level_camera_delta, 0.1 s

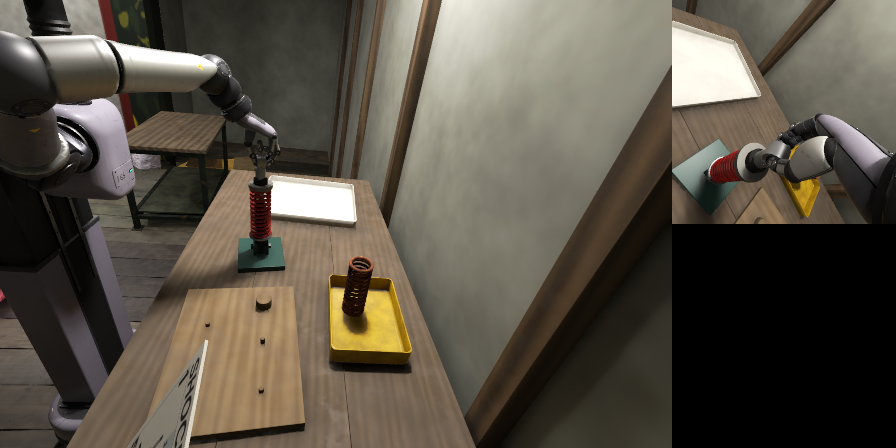R -146 262 709, -2 100 0, 94 2 35, 10, tips 12 28 104, 19 51 105, 5 52 105, -8 34 50. Base. Camera 539, 6 50 86, 99 -12 0

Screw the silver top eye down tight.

R500499500500573498490t504517494i499489496m500489495r500500498 B500500500
